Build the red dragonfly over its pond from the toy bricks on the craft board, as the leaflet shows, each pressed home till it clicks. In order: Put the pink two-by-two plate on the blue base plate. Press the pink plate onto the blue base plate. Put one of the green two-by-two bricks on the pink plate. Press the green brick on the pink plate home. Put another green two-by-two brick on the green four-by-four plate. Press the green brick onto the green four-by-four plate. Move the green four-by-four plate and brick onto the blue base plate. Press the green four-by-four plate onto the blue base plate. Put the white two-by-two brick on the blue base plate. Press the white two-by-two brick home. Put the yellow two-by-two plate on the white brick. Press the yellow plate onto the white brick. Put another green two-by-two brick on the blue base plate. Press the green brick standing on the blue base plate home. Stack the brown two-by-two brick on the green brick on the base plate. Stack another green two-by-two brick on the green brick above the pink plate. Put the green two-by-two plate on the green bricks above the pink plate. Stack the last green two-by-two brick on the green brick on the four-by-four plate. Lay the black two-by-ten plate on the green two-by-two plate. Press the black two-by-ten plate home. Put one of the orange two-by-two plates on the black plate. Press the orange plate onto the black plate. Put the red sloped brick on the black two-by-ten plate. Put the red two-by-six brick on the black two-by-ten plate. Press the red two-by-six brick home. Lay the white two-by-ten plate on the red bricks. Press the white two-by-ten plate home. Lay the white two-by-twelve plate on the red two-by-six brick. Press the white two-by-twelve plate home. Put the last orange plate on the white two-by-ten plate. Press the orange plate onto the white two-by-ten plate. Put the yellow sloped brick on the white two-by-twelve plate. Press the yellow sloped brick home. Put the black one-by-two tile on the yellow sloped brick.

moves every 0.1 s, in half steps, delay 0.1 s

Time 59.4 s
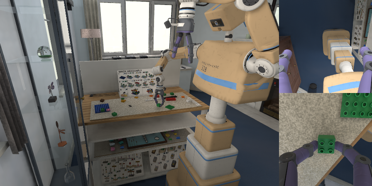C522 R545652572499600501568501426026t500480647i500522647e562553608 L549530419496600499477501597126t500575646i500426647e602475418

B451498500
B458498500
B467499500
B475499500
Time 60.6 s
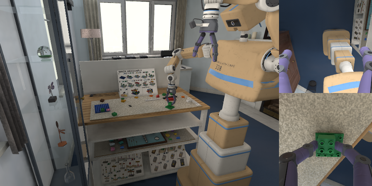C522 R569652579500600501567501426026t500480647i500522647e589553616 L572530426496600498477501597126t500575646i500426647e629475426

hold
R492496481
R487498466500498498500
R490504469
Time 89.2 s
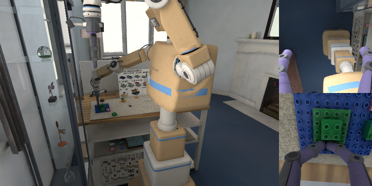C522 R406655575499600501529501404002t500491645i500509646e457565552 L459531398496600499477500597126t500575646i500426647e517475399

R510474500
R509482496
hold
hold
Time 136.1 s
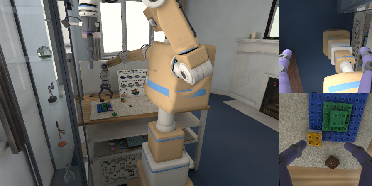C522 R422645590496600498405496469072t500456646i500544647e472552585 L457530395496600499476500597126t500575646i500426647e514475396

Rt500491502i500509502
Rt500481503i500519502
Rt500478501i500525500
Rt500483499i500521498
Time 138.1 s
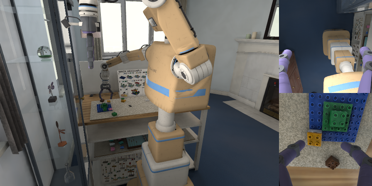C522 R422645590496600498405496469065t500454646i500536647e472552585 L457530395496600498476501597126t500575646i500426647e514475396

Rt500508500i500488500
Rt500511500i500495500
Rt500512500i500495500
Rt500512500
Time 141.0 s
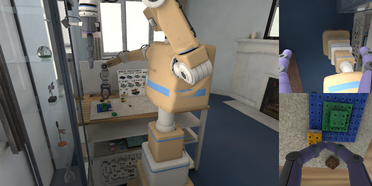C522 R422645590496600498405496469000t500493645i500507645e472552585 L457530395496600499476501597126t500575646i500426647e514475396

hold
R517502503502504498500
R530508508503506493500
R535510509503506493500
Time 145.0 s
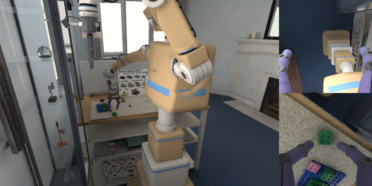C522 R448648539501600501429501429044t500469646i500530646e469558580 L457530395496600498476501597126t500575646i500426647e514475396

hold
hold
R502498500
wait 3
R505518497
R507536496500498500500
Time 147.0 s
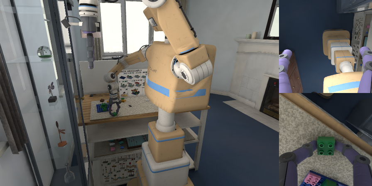C522 R449658539501600501430501429027t500478647i500522648e469561578 L457530395496600499476500597126t500575646i500426647e514475396

Ri500486495
R502494500t500511496i500485495
R501480504500502500500t500511497
R499464515500504500500
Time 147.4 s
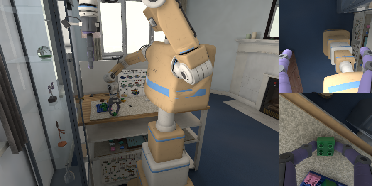C522 R449658539501600501430501429026t500478646i500521646e469561578 L457530395496600498476501597126t500575646i500426647e514475396

R496462540500510500500
R495470564500516500500
R494478587500522500500
R492480600500526500500
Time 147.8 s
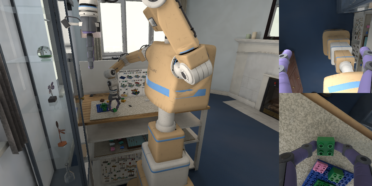C522 R448652547501600501425501434026t500478646i500521646e472557584 L457530395496600499476500597126t500575646i500426647e514475396

R490482608500528500500
R489482606500528500500
R489480604500528500500
R489480602502526502500
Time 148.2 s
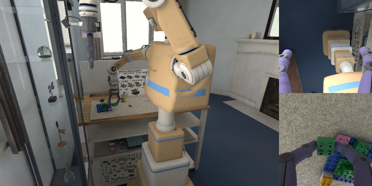C522 R446648568501600500414501450026t500478646i500521646e481550592 L457530395496600499476501597126t500575646i500426647e514475396

R491482594502524502500
R495484583502520502500
R497488562500516500500
R497490546500512500500
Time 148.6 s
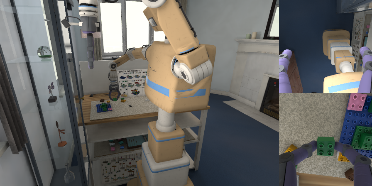C522 R443645587501600500406501465026t500478646i500521646e486547596 L457530395496600499476500597126t500575646i500426647e514475395

R499492525
R502494508502502502500
R502496500
hold
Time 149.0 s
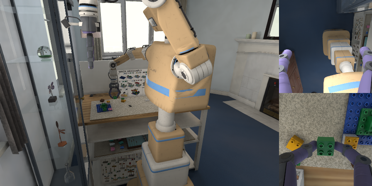C522 R443644594501600500405501470026t500478646i500521646e487547596 L457530395496600499476501597126t500575646i500426647e514475395

hold
B505500500
B513500500
B522500500
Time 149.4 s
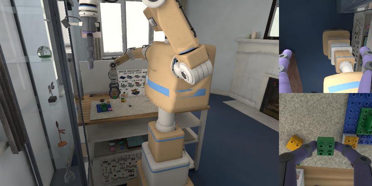C522 R442644594500600501404501470026t500478646i500521646e486547596 L457530395496600498476500597126t500575646i500426647e514475395

B530500500
B536500500
B541500501
B543500501
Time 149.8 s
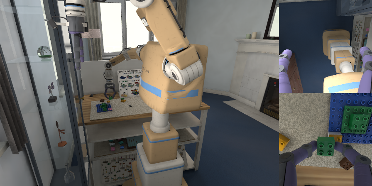C522 R431644591501600501404501470026t500478646i500521646e475547593 L445531392496600499476500597126t500575646i500426647e502475393

B543500500
B541500500
B536499500
B529499500
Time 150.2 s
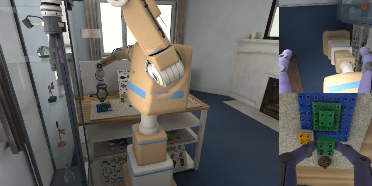C522 R413644587501600501405501470026t500478646i500521646e458547589 L428531388496600498476501597126t500575646i500426647e485475388

B521500500
B512500500
hold
hold
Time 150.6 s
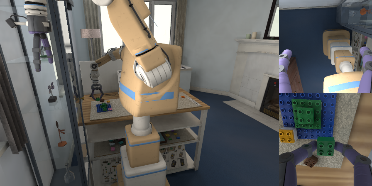C522 R404644585501600501404501470026t500478646i500521646e449546587 L419530386496600498476501597126t500575646i500426647e477475386

hold
hold
hold
hold
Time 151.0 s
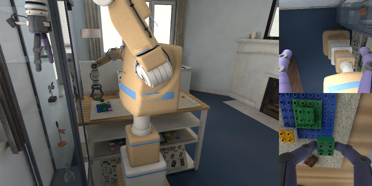C522 R405644585501600501405501470026t500478646i500521646e449547587 L419530386496600498476501597126t500575646i500426647e476475386

hold
hold
R501504496t500517494i500476491
R499514494500502500500t500525489i500466483
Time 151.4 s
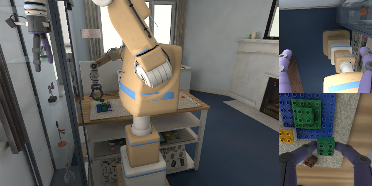C522 R405644585501600501405501470026t500478646i500521646e449547587 L419530386496600498476501597126t500575646i500426647e476475386

R499528494i500465483
R501536496
R502534498i500465482
R502526500
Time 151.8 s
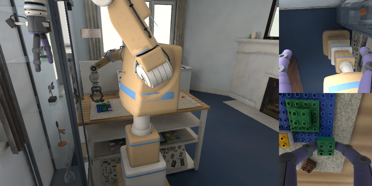C522 R404650584501600501404501471025t500480646i500521646e446550585 L419531386496600499476500597126t500575646i500426647e476475386

R504518499
R504512497
R502504498
hold
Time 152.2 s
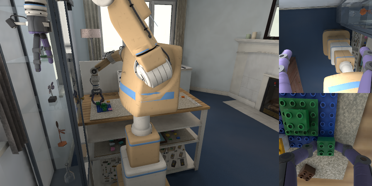C522 R404655584501600501404501471025t500480646i500521646e445552584 L419530386496600498476501597126t500575646i500426647e476475386

hold
R504500499
R504504499
R504508497
R504510497
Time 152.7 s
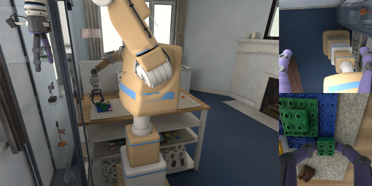C522 R404656584501600501404501471025t500480645i500521646e445553584 L419530386496600499476500597126t500575646i500426647e476475386

R502514498
R502518498
hold
hold
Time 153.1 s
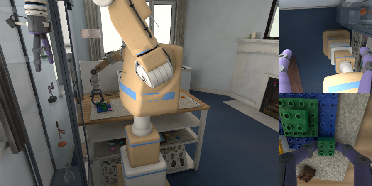C522 R404656584501600501404502471025t500480645i500522646e444553583 L420531386496600499476500597126t500575646i500426647e476475387

hold
R502506500
R502498500
R502496500
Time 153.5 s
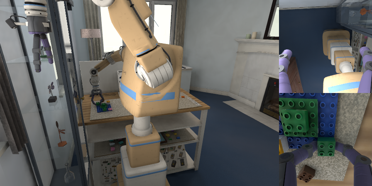C522 R404656584502600501404502471025t500480645i500522646e444553583 L419531386496600499476500597126t500575646i500426647e476475387

hold
R502500500
R502502498
R502506498
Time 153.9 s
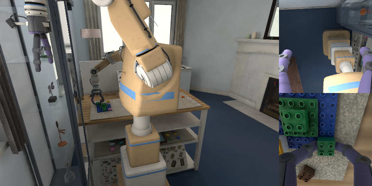C522 R404656584501600501404501471025t500480645i500521646e445553583 L419530386496600498476501597126t500575646i500426647e476475387

R504510497
R502512498 L502500500
R502514498
R502516498
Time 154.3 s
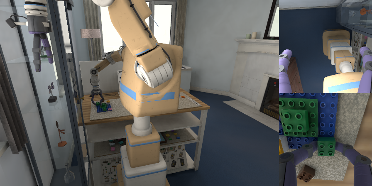C522 R404656584501600501404501471025t500480645i500522646e444553583 L419531386496600499476500597126t500575646i500426647e476475387

hold
hold
hold
R502506498
R504498497
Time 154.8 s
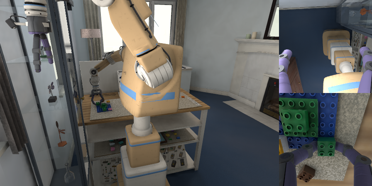C522 R404656584502600501404502471025t500480645i500522646e444554583 L419531386496600499476500597126t500575646i500426647e476475387

R504496497
hold
R504500497
R502504498
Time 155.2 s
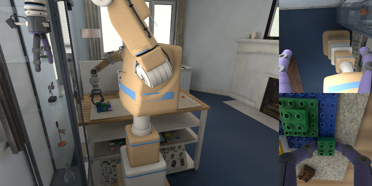C522 R404656584501600501404501471025t500480645i500522646e445553584 L419531386496600498476501597126t500575646i500426647e476475387

R502506498
R502510498
R502514498
R502516498
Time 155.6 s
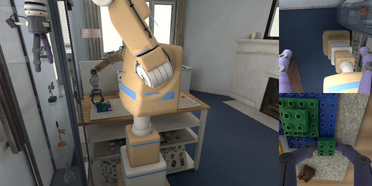C522 R404656584501600501404502471025t500480645i500522646e444553583 L419531386496600499476500597126t500575646i500426647e476475387

hold
R502516498
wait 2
R502504498
R502496498t500518493i500472488
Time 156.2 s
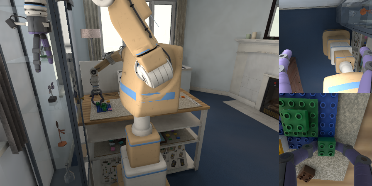C522 R404656584502600501404502471025t500481644i500522646e444554583 L419531386496600499476500597126t500575646i500426647e476475387

R502494498t500506498i500490497
Rt500499499i500501500
Rt500497500i500503500
Rt500496500i500505500
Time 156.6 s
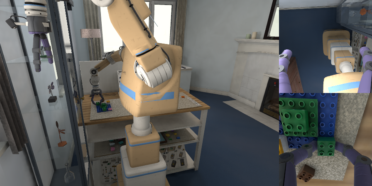C522 R404656584501600501404501471027t500479645i500523646e445553583 L419531386496600498476501597126t500575646i500426647e476475387

Rt500494501i500505500
hold
Rt500496501
R504494499
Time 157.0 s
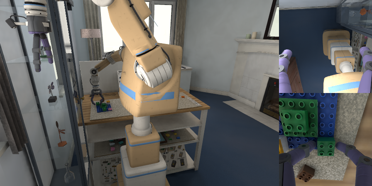C522 R404656584501600501404501471039t500473646i500528646e445553584 L419531386496600498476501597126t500575646i500426647e476475386

R504488499
R502478500
R502470500
R504468499
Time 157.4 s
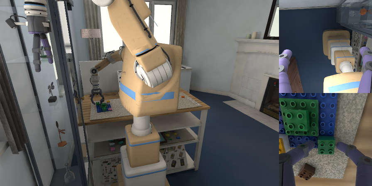C522 R404654584501600501404501471041t500471646i500529646e446552584 L419531386496600498476501597126t500575646i500426647e476475386

R504476497
R502488498
hold
Rt500505500i500496500
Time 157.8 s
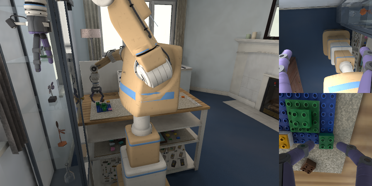C522 R404650584501600501404501471041t500471646i500529646e447550585 L419531386496600499476501597126t500575646i500426647e476475386

hold
Rt500505500i500496500
Rt500505500i500496500
Rt500505500i500496500
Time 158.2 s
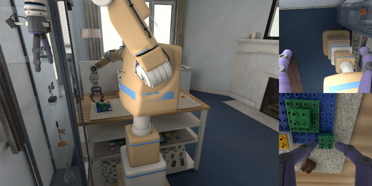C522 R404650584501600501404501471033t500476646i500525646e447550585 L419531386496600498476501597126t500575646i500426647e476475386

Rt500505500i500496500
Rt500505500i500496500
Rt500505500i500496500
Rt500505500i500496500
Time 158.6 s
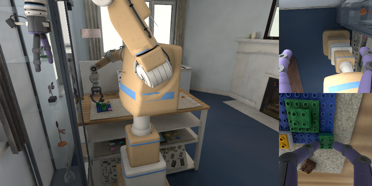C522 R404650584501600501404501471022t500482646i500521646e447550585 L419531386496600499476501597126t500575646i500426647e476475386

Rt500505500i500496500
Rt500504500i500496500
Rt500503500i500496500
Ri500496500
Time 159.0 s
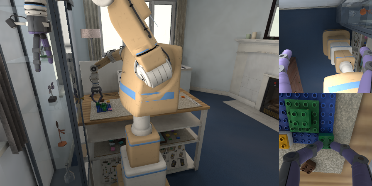C522 R404650584501600501404501471011t500488646i500516646e447550585 L419531386496600498476501597126t500575646i500426647e476475386

Ri500496500
Ri500499500
Rt500504498i500495498
Rt500499500i500498500
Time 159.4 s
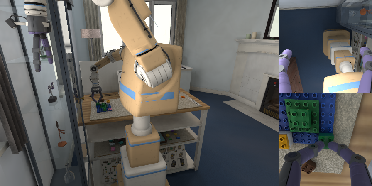C522 R404650584501600501404501471006t500490646i500512646e447550585 L419531386496600498476501597126t500575646i500426647e476475386

Rt500503499i500496499
Rt500505498i500492497
Rt500509497i500488495
Rt500497502i500502502
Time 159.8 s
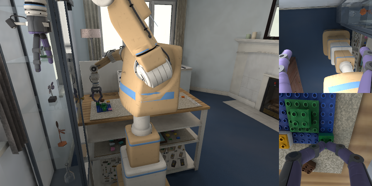C522 R404650584501600501404501471000t500494644i500507645e447550585 L419531386496600498476501597126t500575646i500426647e476475386

Rt500496502i500503502
R502496502
R501498504
R503502504
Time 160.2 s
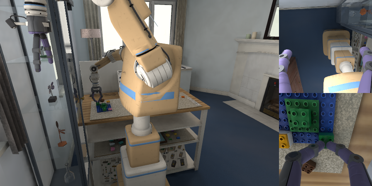C522 R404650585501600501404501471002t500490646i500509646e447550585 L419531386496600499476501597126t500575646i500426647e476475386

R502508500
R504510499
R506512499
R506510499i500501501
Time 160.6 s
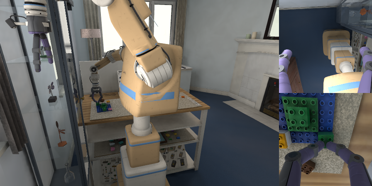C522 R403651585500600501404500471002t500490646i500508645e446551585 L419531386496600499476500597126t500575646i500426647e476475386

Ri500502502
R506496499t500501499i500503503
R506486499
R504482499i500503502
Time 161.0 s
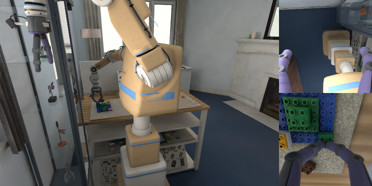C522 R404651585501600501404501471003t500490646i500509646e446551585 L419531386496600499476500597126t500575646i500426647e476475387

R502482498
R503486495i500500499
R504492497i500499499
hold
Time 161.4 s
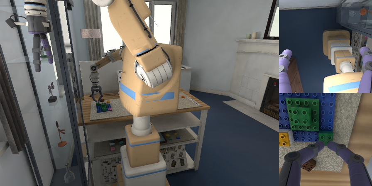C522 R404649585501600501404501471004t500490646i500511647e447549586 L419531386496600499476501597126t500575646i500426647e476475386

hold
R507488513500510500500t500493500i500506500
R510480529500522500500t500481500i500518500
R511486541500532500500t500481500i500519500
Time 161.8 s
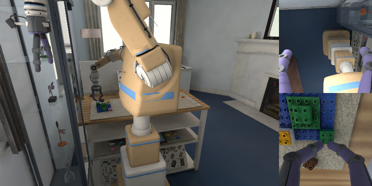C522 R404648587501600501403501476010t500486646i500513647e447549586 L419531386496600498476501597126t500575646i500426647e476475386

R512496547500536500500t500487500
R512500549500538500500
R512500549500538500500
R513502550500540500500
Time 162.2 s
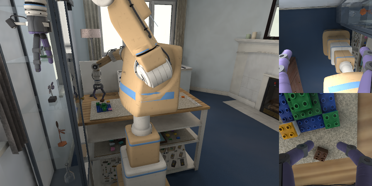C522 R406647596501600500400501501043t500470646i500530647e449548586 L419531386496600499476500597126t500575646i500426647e476475386

R515502550500538500500
R514502546500536500500
R510500539502532500500
R507500523502520500500
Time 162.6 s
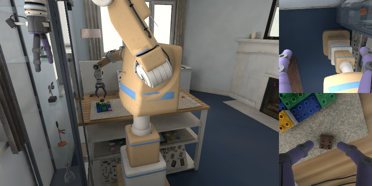C522 R408648606502600499404502528044t500469646i500530647e447550586 L419531386496600499476500597126t500575646i500426647e476475386

hold
hold
hold
hold
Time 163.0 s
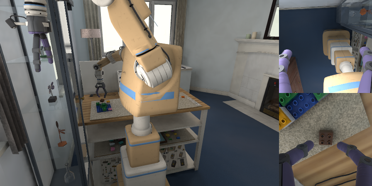C522 R408649608502600499406502534044t500469646i500530647e446552585 L419531386496600499476501597126t500575646i500426647e476475386

R504514499
R506532499500498502500
R504536497
R504530497
